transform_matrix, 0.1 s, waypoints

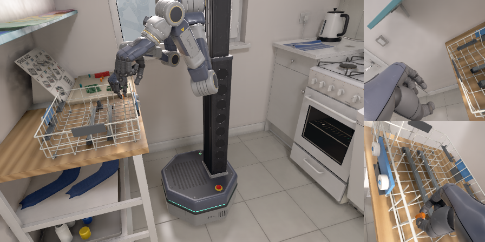R 396 29 898, 0 0 -100, 71 70 0, 1, tips 15 35 124, 16 58 126, 6 45 65, -10 42 57, -22 41 53. L 344 421 1097, 17 0 -98, -95 -26 -17, 17, tips 15 -24 124, 15 -69 125, 6 -43 75, -10 -41 66, -21 -40 59. Base. Camera 339 1112 1328, -19 -85 -50, -97 25 -6
right matrix: -0.704 0.710 -0.001 0.396 0.710 0.704 -0.001 0.029 0.000 -0.001 -1.000 0.898; gripper: 0.001; thumb: 0.015 0.035 0.124; index: 0.016 0.058 0.126; middle: 0.006 0.045 0.065; ring: -0.010 0.042 0.057; little: -0.022 0.041 0.053
left matrix: 0.253 -0.952 0.173 0.344 -0.966 -0.257 -0.002 0.421 0.046 -0.167 -0.985 1.097; gripper: 0.017; thumb: 0.015 -0.024 0.124; index: 0.015 -0.069 0.125; middle: 0.006 -0.043 0.075; ring: -0.010 -0.041 0.066; little: -0.021 -0.040 0.059
base: 0.000 0.000 0.000

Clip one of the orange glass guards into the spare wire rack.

right matrix: -0.704 0.710 -0.001 0.395 0.710 0.704 -0.001 0.029 0.000 -0.001 -1.000 0.897; gripper: 0.000; thumb: 0.016 0.042 0.122; index: 0.017 0.051 0.124; ring: -0.011 0.042 0.057; little: -0.021 0.040 0.053
left matrix: 0.243 -0.955 0.172 0.344 -0.969 -0.246 0.000 0.421 0.042 -0.167 -0.985 1.097; index: 0.015 -0.068 0.125; middle: 0.006 -0.044 0.075; ring: -0.010 -0.040 0.067; little: -0.022 -0.040 0.059
base: 0.000 0.000 -0.001
